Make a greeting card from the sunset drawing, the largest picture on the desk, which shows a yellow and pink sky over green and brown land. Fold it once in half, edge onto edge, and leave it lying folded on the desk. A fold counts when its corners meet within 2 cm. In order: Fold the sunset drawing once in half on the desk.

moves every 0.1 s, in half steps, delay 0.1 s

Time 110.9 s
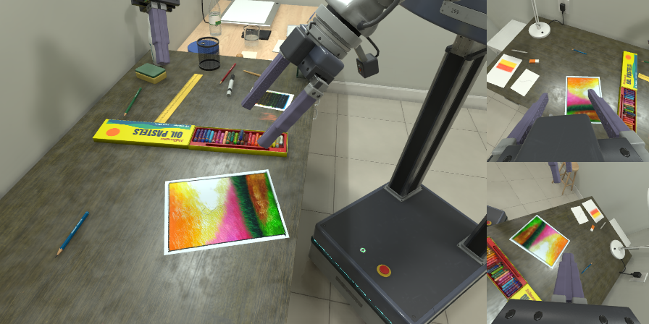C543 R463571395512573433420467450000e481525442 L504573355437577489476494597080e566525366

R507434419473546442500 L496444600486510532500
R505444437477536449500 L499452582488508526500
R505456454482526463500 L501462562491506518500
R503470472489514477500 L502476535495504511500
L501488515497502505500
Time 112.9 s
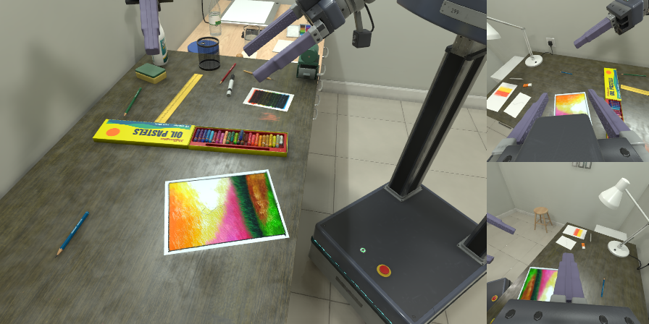C543 R464558378514552416401500483000e480525436 L503562377421559487484500599080e578525387

R500528498e502530500 L500528498e500530500
R502536499e502540500 L500536498e500540500
R502544499e502544499 L502544499e500544500
R502552500e502548499 L502552500e498548500
R502560500e503550497 L502560500e494550499
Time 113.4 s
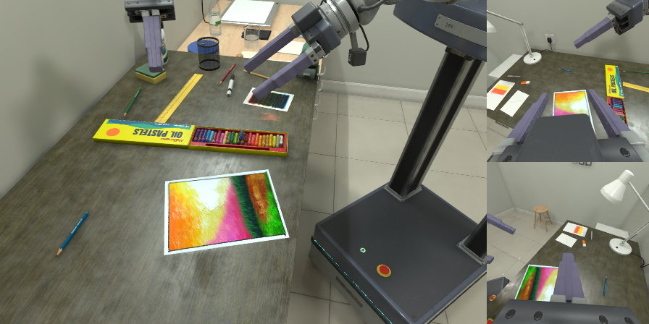C543 R464567378514552416401500483000e480532436 L503571377421559487484500599080e578532387

R502556499e503548497 L500556500e496548499
R502554499e502548499 L502554500e498548500
R500552500e500548498 L502554499e498548500
R500552500e500548500 L502552499e500548500
R502550500e502548500 L500552498e498548500
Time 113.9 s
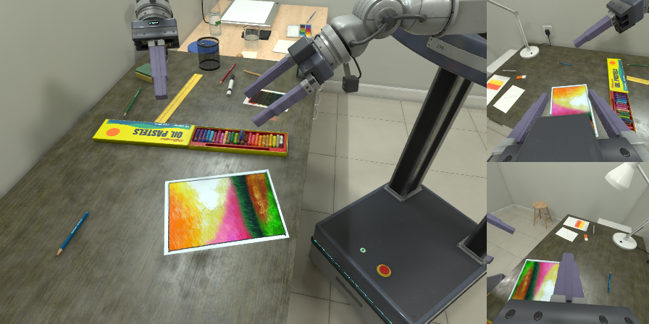C543 R464580378514554417401500483000e480545436 L503584377422561487484500599080e578545387

R502554499e502548499 L500554500e498548500
R502554499e502548499 L502554500e498548500
R500554498e500548498 L502554500e500548500
R500550500e502548500 L502550500e500548500
R502550500e501548502 L500550500e500548500
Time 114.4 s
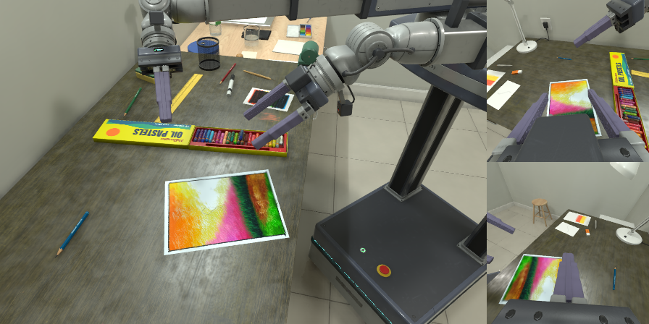C543 R464593378514554417401500483000e480558436 L503597377422561487484500599080e577558387

R502550500e502548500 L502552500e500548500
R502552500e502548500 L502552499e498548500
R500552500e500548500 L502552499e500548500
R502552500e502548500 L500552498e498548500
R502554499e502550499 L500554500e498550500
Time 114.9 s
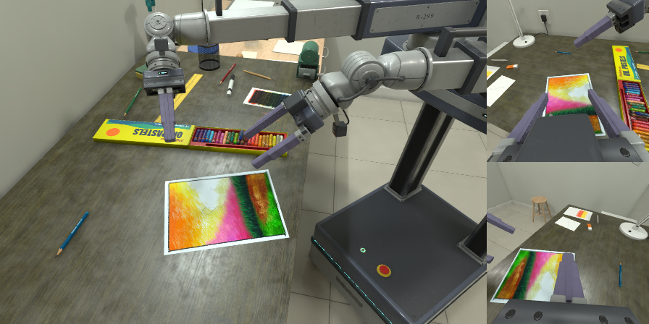C543 R464605378514553417401500483000e480570436 L503609377421561487484500599080e578570387

R502552499e502548499 L500552500e498548500
R500552498e500548498 L502554500e498548500
R500552500e500548500 L502554500e500548500
R500552500e500548500 L502552500e500548500
R502552500e502548500 L500552498e500548500
